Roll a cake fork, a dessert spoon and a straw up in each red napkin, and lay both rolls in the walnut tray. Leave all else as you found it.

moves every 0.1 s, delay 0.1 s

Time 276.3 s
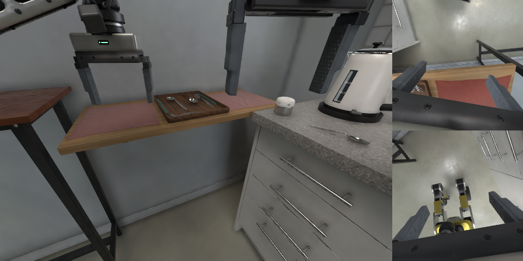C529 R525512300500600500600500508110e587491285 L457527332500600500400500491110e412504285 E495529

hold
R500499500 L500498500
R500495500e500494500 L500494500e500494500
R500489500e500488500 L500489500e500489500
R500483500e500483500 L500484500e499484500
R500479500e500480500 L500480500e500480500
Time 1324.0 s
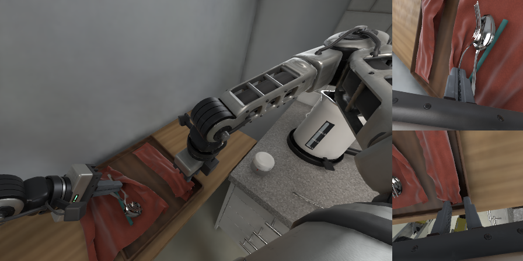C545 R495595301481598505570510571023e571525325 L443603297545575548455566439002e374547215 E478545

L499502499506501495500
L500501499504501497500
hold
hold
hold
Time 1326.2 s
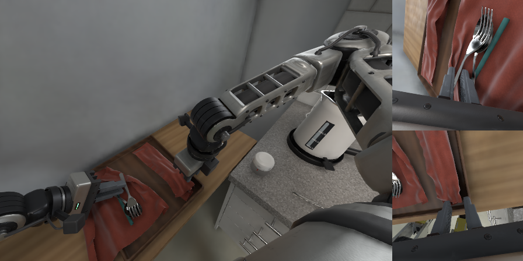C545 R495595301481598505570510571023e571525325 L445605297551568554459574446012e374548213 E478545

L499498499499500502500
L498495497497500504504
L496493497495501506500
L496493497493501508508
L497495498492501510500
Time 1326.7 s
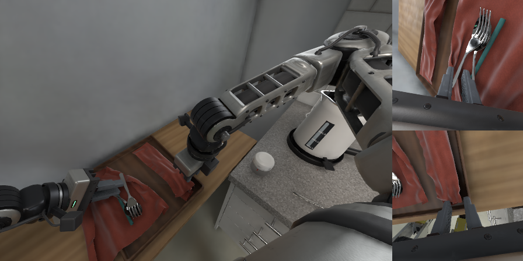C545 R495595301481598505570510571023e571525325 L443603296545575548452566442023e374546215 E478545

L497496500490501510507e501494522
L498497501490501511500e502494526
L498498501490501511507
L498499500490501511500
L498500501490502511506
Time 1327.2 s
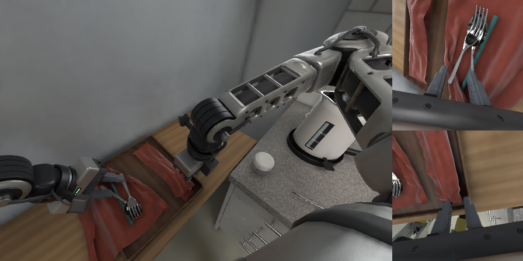C545 R495595301481598505570510571023e571525325 L442601296529590532440543433037e375544228 E478545

L499501501489502511500
L499501501489501510506
L499501500489501510500
L499501500489502510505
L499501500490502510500
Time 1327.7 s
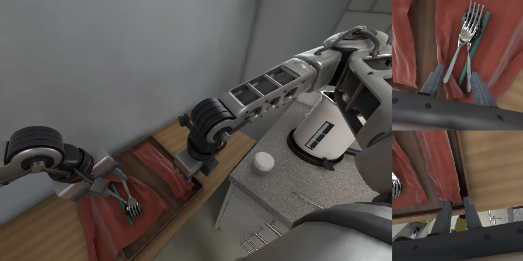C545 R495595301481598505570510571023e571525325 L441602296511599512432516429054e380543244 E478545

L500501500491501509500
L500501501493500506500
L499501501496500504500
L499501500498501502500
L500500500499500501505
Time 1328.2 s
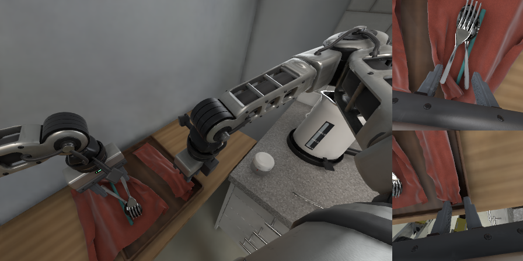C545 R495595301481598505570510571023e571525325 L441602297500600500430500429054e384542252 E478545

L500500500500500500500
L500500500500500500497
hold
hold
hold
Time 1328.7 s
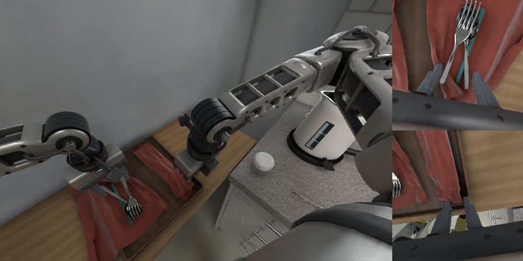C545 R495595301481598505570510571023e571525325 L441602297500600500430500428056e384541252 E478545

L501501499
L503501498
L504501497500500500495
L504502497
L503502497
L503502497500500500497
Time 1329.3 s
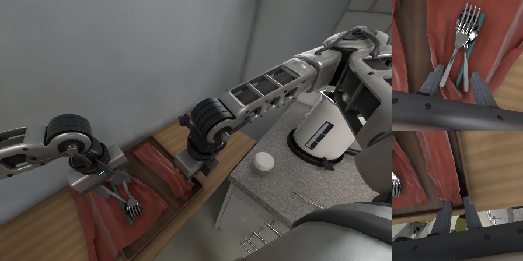C545 R495595301481598505570510571023e571525325 L443603295500600500430500428051e385542252 E478545

L503502496
L504502496
L504503497
L503503497
L502503498
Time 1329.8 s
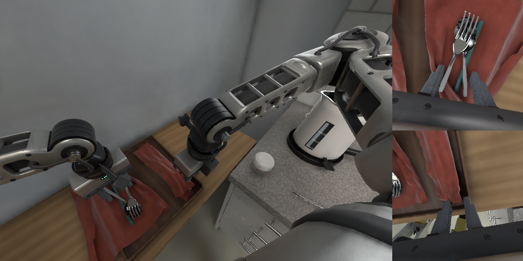C545 R495595301481598505570510571023e571525325 L445605293500600500430500429048e385543253 E478545

L502504498
L502505498
L502505498
L502505499
L501506499
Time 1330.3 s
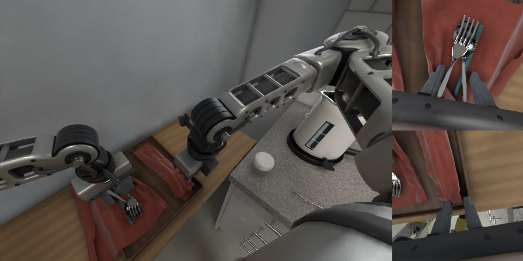C545 R495595301481598505570510571023e571525325 L446607292500600500430500429048e386544253 E478545

hold
L500501500
L500500500
hold
L500500500500500500493
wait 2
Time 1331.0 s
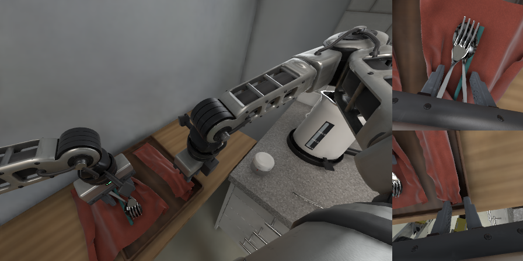C545 R495595301481598505570510571023e571525325 L446608292500600500430500428041e386545253 E478545

L500501500
L500501500500500500495
hold
L500500500500500500495
hold
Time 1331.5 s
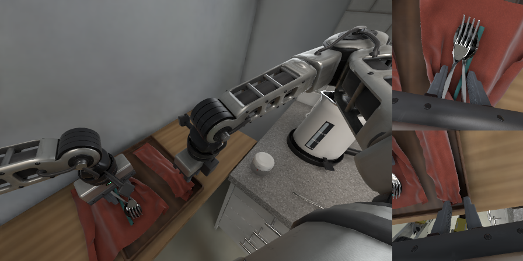C545 R495595301481598505570510571023e571525325 L446608292500600500430500428031e386545253 E478545

L500500500500500500495
hold
L500500500500500500496
L499500500
L499499499500500500496
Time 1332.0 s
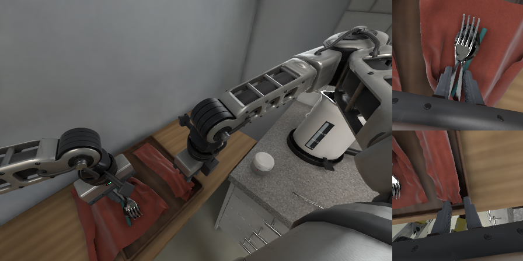C545 R495595301481598505570510571023e571525325 L446608292500600500430500428022e386545253 E478545

hold
hold
L500500500500500500497
hold
hold
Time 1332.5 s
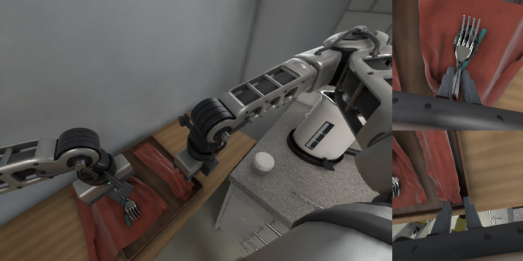C545 R495595301481598505570510571023e571525325 L446608292500600500430500428015e386545253 E478545

hold
L500500500500500500496
hold
hold
hold
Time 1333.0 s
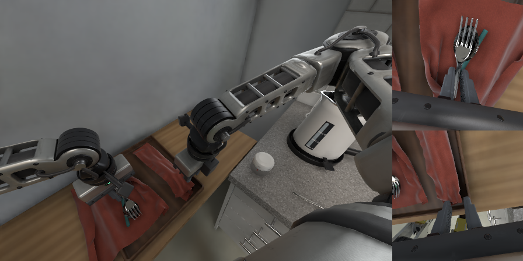C545 R495595301481598505570510571023e571525325 L446608292500600500430500428011e385545253 E478545

hold
hold
L500500500500500500503
hold
L500500500500500500496
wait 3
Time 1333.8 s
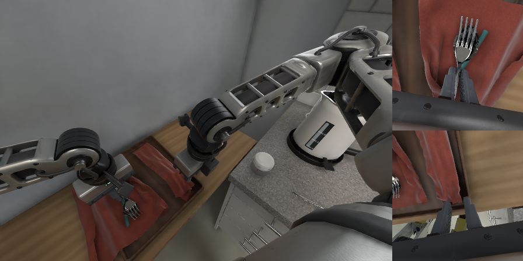C545 R495595301481598505570510571023e571525325 L446608292500600500430500428010e385545253 E478545

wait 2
L501500499500500500503
L502499498
L503499497500500500497
L504500497
L504501497
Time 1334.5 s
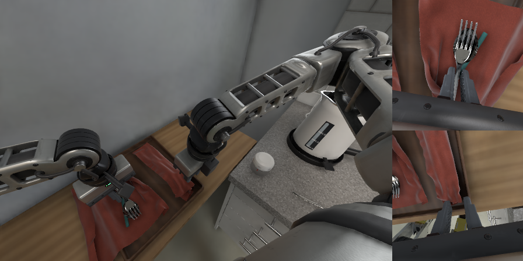C545 R495595301481598505570510571023e571525325 L446608291500600500430500428010e386545253 E478545

L503501497
hold
L501500500
hold
hold
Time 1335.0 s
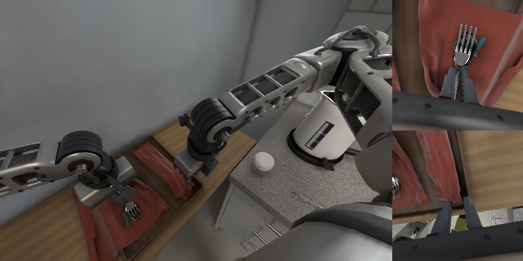C545 R495595301481598505570510571023e571525325 L448608290500600500430500428010e386545253 E478545

L500500500500500500497
hold
hold
hold
L500500500500500500497
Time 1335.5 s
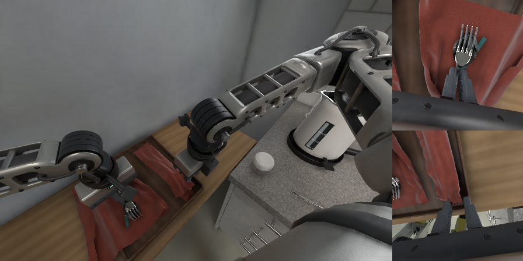C545 R495595301481598505570510571023e571525325 L448608290500600500430500428007e386545253 E478545

hold
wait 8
L501500499
L502500498
L503499497
L504499497
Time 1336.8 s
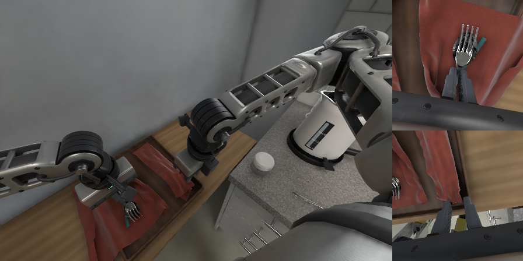C545 R495595301481598505570510571023e571525325 L448608290500600500430500428006e386546253 E478545

L503500497
L502501497
hold
hold
hold
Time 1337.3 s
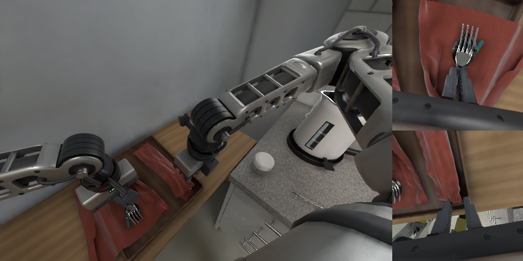C545 R495595301481598505570510571023e571525325 L449608288500600500430500428006e386546254 E478545

hold
hold
hold
hold
L501500500500500500506
hold
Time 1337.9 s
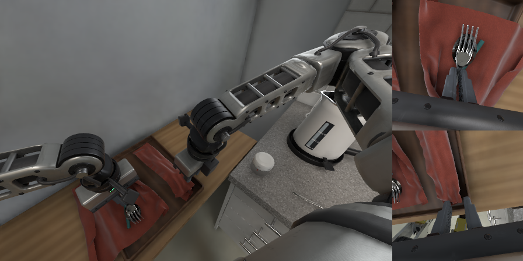C545 R495595301481598505570510571023e571525325 L449608288500600500430500428012e386546254 E478545

L500500500500500500506
hold
hold
hold
hold
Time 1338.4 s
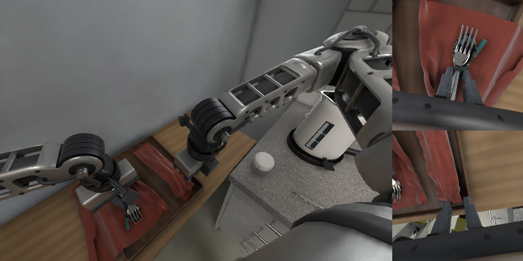C545 R495595301481598505570510571023e571525325 L449608288500600500430500428018e386546254 E478545

hold
hold
hold
hold
hold
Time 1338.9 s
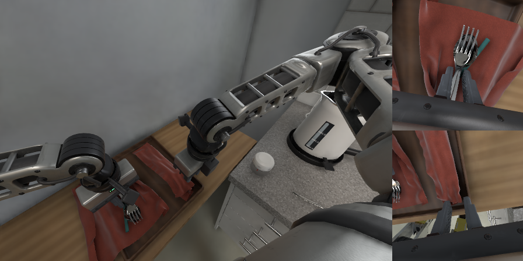C545 R495595301481598505570510571023e571525325 L449608288500600500430500428018e386546254 E478545

hold
hold
hold
hold
hold
